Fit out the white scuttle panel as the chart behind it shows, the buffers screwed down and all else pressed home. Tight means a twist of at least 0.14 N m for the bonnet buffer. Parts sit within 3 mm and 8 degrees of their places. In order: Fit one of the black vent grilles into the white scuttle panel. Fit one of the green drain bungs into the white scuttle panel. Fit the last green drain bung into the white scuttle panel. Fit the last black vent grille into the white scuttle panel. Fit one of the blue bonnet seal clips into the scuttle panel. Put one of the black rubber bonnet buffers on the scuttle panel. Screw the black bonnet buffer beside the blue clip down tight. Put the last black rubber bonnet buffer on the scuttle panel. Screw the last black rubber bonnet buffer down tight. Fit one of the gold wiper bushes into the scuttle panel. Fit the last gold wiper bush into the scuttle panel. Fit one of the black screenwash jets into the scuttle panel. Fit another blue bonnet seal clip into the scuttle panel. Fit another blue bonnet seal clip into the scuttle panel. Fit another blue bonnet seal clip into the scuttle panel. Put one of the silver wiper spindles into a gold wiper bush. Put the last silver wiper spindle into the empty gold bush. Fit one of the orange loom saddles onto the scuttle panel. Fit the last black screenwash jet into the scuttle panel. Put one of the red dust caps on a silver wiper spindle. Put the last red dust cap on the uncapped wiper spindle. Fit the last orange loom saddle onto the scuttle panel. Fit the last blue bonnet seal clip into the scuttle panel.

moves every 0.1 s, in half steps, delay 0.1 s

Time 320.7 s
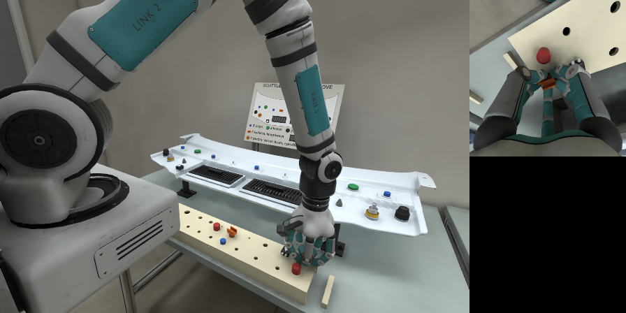C519 R547605365500600500537500593019t500485646i519494647m512517646r491514647l481494647e500453347

Rm496494497r504492496
Rt500503498i493501497m498496498r502494497l507502497
hold
Ri493502497
R500492498t500507497i489503495m496493496r505491495l511503495
R500480498i488504494m495492495r505490494l512503494
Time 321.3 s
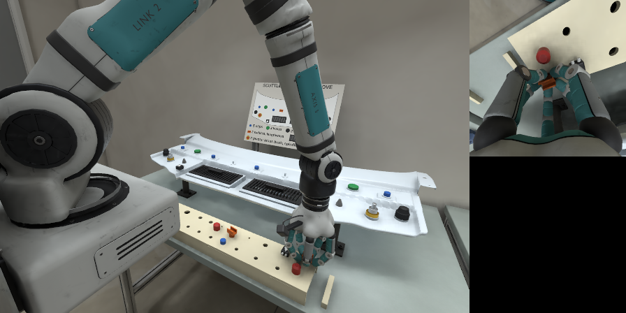C519 R547605365500600500537500593019t500485646i519494647m512516646r491514647l481494647e500453347

R498460499
R494436501t500508496m495492496l512503494
R488416509
R482404517i487504493r504490494l513503493
R480404528500502500500t500509495i486504492m495491495r505488494l515504492
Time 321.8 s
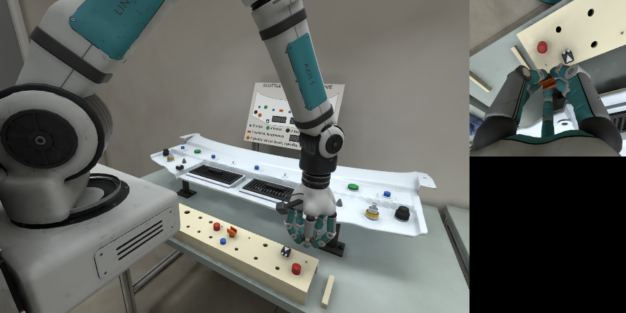C519 R545586367501600500537499593018t500485646i519494647m511516646r491513646l481494647e487442343

R482412544t500511494i484505491m494489494r506487492l516504491
R487428563499502502500r506486492l517504491
R492446582499504502500
R499464597
R503476602499502502500
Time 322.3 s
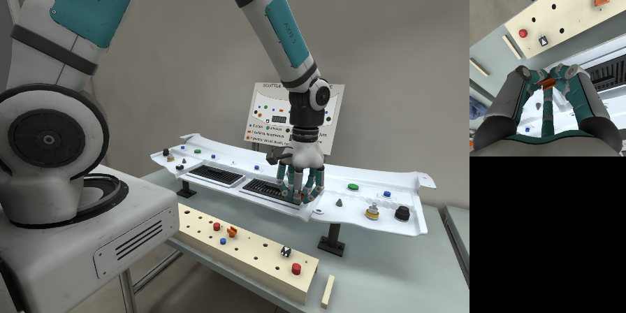C519 R542569386500600499539501592017t500485646i518494647m511515646r491513646l481494647e477438347

R503484604
R505486604500502500500t500510495i486504493m496491496r504488495l515503493
R505486604500502500500t500509495i487503494m497493497r503490495l514502493
R505486602500502500500i488503494m498493497r502490495l513502493
R503488594500502500500i487503493m497492496r503489494l514503493
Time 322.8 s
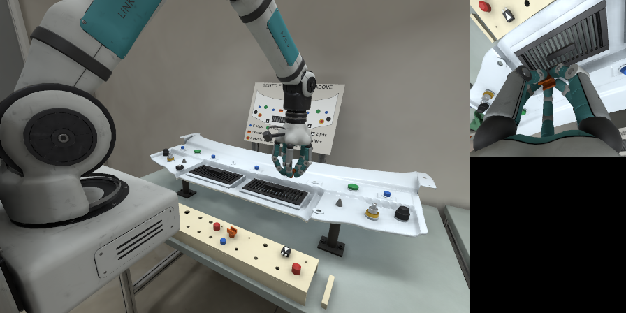C519 R544565415499600497541503591017t500485646i519494647m511516646r491513647l481494647e481445360

R504490581500502500500t500510494i485504492m496491495r504488493l515503492
R504492565t500511494i484504491m495490494r505487493l517504491
R503494547t500509496i488503494m498493497r502490496l513503494
R501496531
R500498518t500509495r502490495l513503493
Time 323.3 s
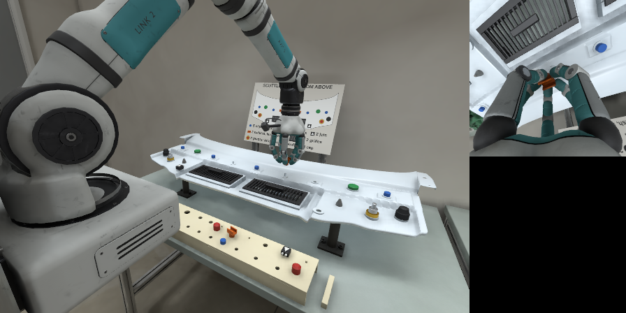C519 R545563432499600497542503591018t500485647i518494647m511515646r490513647l481494647e483451369

R501500512500502502500
R502502510
R504504507
R503506503
R502504501
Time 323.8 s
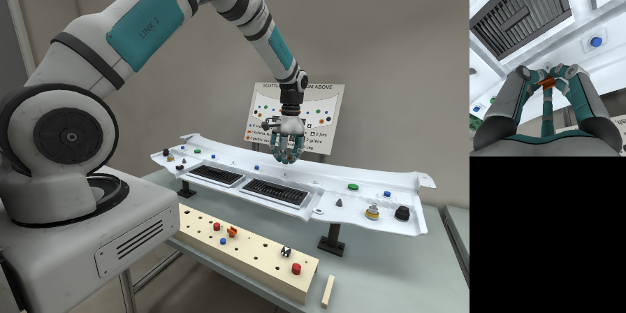C519 R545564435498600497543504590018t500485646i518494647m512516646r490513647l481494647e485454371

hold
R501498498
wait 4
R501500496
hold
hold
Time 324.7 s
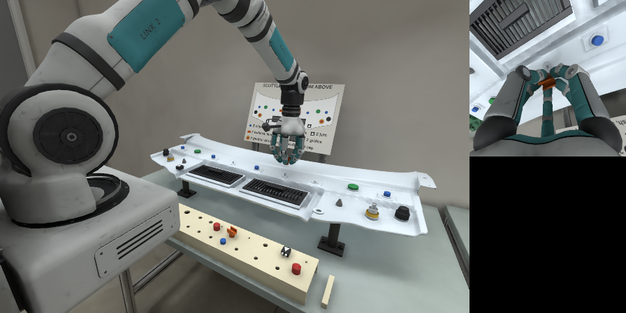C519 R546565435498600497542504590018t500485646i518494647m512516646r490513647l481494647e485454371

hold
R500506498501500498500
R500514498
R497524497504502499500
R497530497506502499500
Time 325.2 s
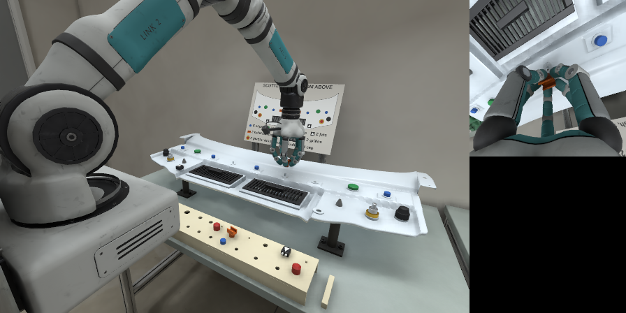C519 R546568435500600498543502590018t500485646i518494647m512516646r490513647l481494647e485455372

R499526496504502499500
R500518498t500510494i487502494m499494497r501490495l514502493
R500514498
R500510498
R499508496
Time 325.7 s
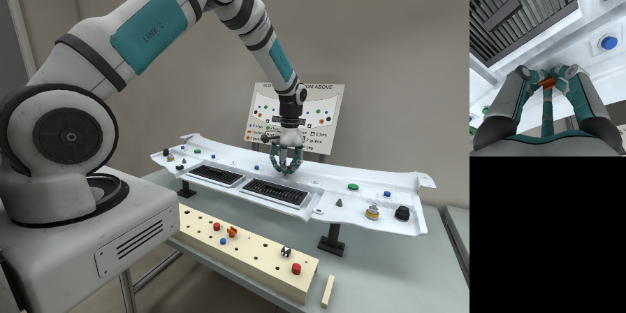C519 R546574435500600500544500590018t500485646i518494647m512516646r490513646l481494647e486456372

R499510496i486503493m497492496r503489495l516503492
Rt500509495i487502494m498493497r502490496l514503493
hold
Rt500510495
hold
R500500498
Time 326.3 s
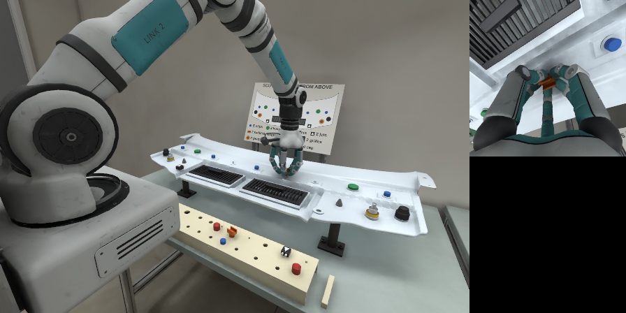C519 R546575435500600500544500590018t500485646i519494647m512516646r490513647l481494647e487457373

R500506498
R500510498
R500514498
R500518498i485503492m497492496r503488494l516503491
R500518498t500511494i483503491m496490495r504487493l517503491
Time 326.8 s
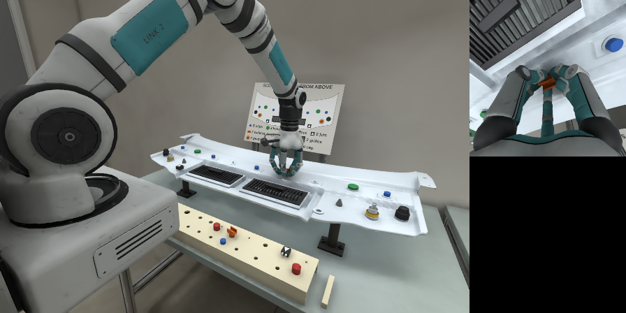C519 R546576435500600500544500590017t500485646i518494647m512515646r490513646l482494647e487457373

R500516498
R500508498t500512493
R500500498
R499496496m497491496
R499494496
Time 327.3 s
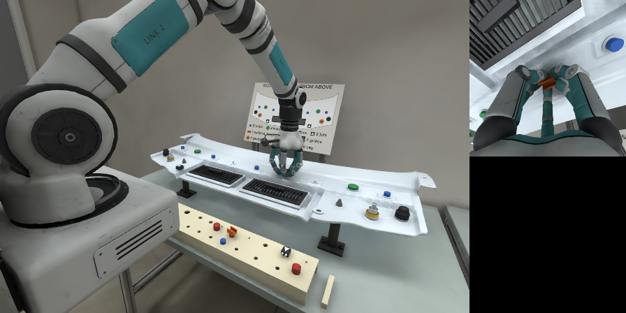C519 R546576435500600500544500590017t500485646i518494647m511515646r491512646l482494647e487457373

hold
R500494498t500509495i487501494m500495499r501492497l513502494
Rt500510495i485501493m499494498r502490496l514503493
Rt500512493i483502491m497492496r503489494l517503491
Rt500510494i487502493m497493496r503491495l514503493
Rt500504498i495501498m499498499r501497498l505501498
Rt500499500i501500500m501501500r500501500l499500500
Rr499501500
Rt500499500i501500500m501501500l499500500
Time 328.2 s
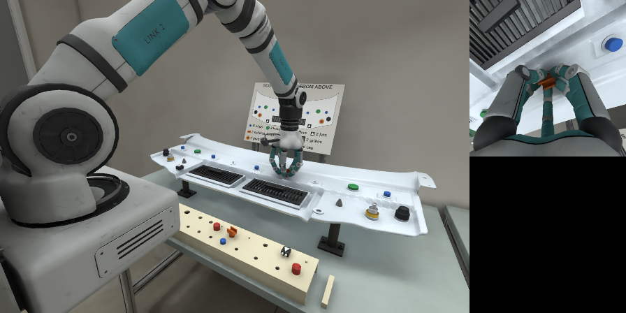C519 R546576435500600500544500590020t500483647i520494648m512516647r490514647l480493647e487457373

Rm501501500r499501500
Rt500497499i502499499m502502500r498502500l497499499
Rt500493499i505498499m503505500r495506500l495498499
Rt500493500i504498499m502504500r496505500
Ri502499500m501502500l498499500
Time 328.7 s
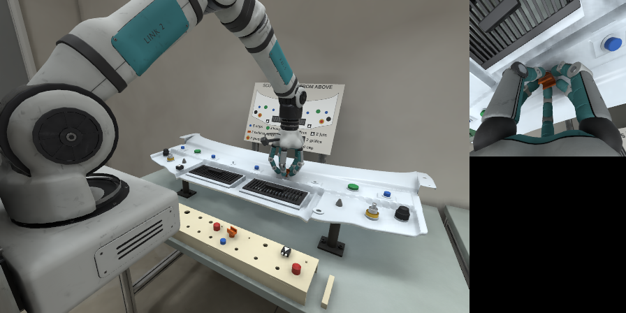C519 R546575435500600500544500590032t500477646i524492646m515520646r486519647l476492646e487457373

R499498496
R499486496m499499500
R499474494t500498500i501500500m501501500r498502500l499500500
R494464483t500497500i502499500m501502500r498503500l498500500
R490460467500502498500
